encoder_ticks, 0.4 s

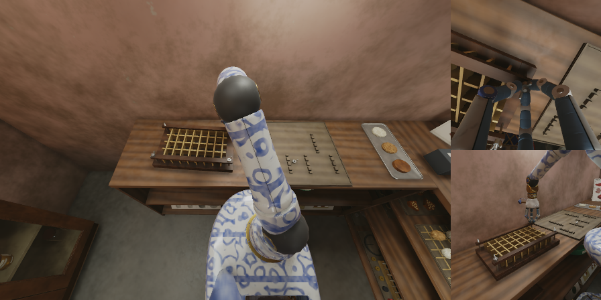R joints -36 41 -33 93 27 52 94, 558 118 95, 3 1 -100, -19 -98 -2, 11, tips 0 -16 146, 14 5 146, -9 4 145. Torso joints 497. Base. Head 0 57. Camera 9 152 728, 54 0 -84, 0 -100 0
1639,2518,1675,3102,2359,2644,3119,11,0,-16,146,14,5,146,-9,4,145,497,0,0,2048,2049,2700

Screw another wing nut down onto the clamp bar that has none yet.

1545,2571,1536,3095,2463,2686,3668,0,0,1,137,4,-6,139,-3,-6,140,497,0,0,2048,2050,2699
